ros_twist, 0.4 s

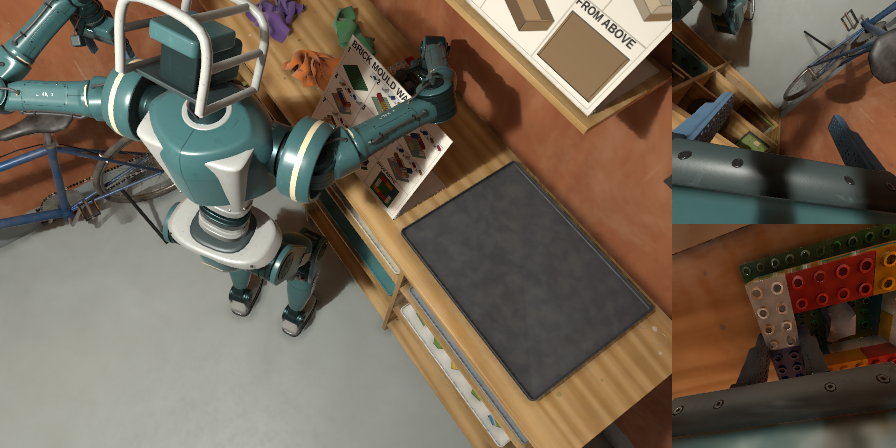R 564 -340 51, 0 1 -100, 59 81 1, 31. L 200 424 277, 0 0 -100, 0 100 0, 110. Base. Camera -472 -496 1320, 39 17 -91, 39 -92 0

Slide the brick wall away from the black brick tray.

right_twist: {linear: {x: 0.000, y: 0.000, z: 0.000}, angular: {x: 0.00, y: 0.00, z: 0.00}}
right_gripper: {position: 0.023}
left_twist: {linear: {x: 0.000, y: 0.000, z: 0.000}, angular: {x: 0.00, y: 0.00, z: 0.00}}
left_gripper: {position: 0.110}
cmd_vel: {linear: {x: 0.010, y: 0.016}, angular: {z: 0.000}}
